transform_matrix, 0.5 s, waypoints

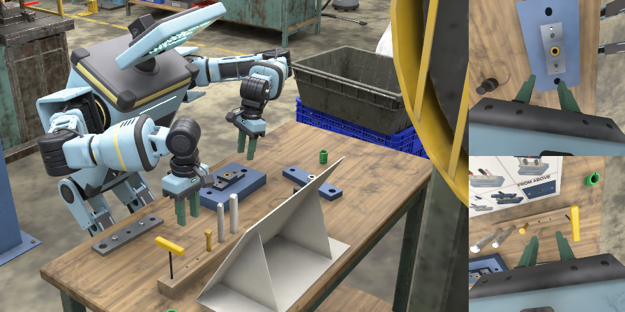R 579 -366 185, 0 0 -100, -5 -100 0, 35. L 445 83 127, -8 -11 -99, -90 43 2, 45. Base. Camera 1330 -1248 940, -51 73 -46, 82 57 -1
right matrix: 0.999 -0.053 0.003 0.579 -0.053 -0.999 -0.001 -0.366 0.003 0.001 -1.000 0.185; gripper: 0.035
left matrix: -0.423 -0.903 -0.078 0.445 -0.897 0.429 -0.109 0.083 0.132 0.024 -0.991 0.127; gripper: 0.045
base: 0.000 0.000 0.000

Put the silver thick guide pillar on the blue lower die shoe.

right matrix: 0.998 -0.063 -0.001 0.583 -0.063 -0.998 -0.003 -0.269 -0.001 0.003 -1.000 0.186; gripper: 0.038
left matrix: -0.511 -0.840 -0.184 0.487 -0.807 0.542 -0.232 0.149 0.295 0.030 -0.955 0.140; gripper: 0.082
